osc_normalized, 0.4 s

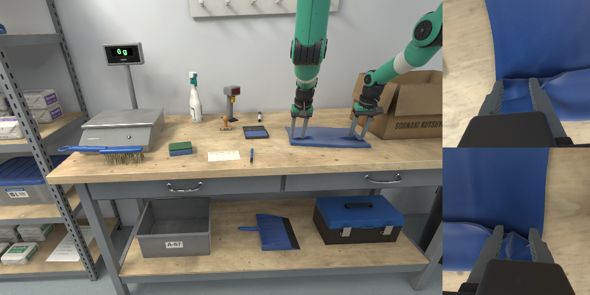R 367 -96 938, 16 1 -99, 3 -100 -1, 35. L 346 151 937, 24 1 -97, 4 -100 0, 35. Base. Camera -640 283 1355, 87 19 -45, 20 -98 -4

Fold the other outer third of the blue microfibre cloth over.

[0.014, -0.009, 0.072, 0.000, -0.144, 0.000, 0.12, 0.016, 0.011, 0.073, 0.003, -0.114, -0.002, 0.12, 0.000, 0.000, 0.000]
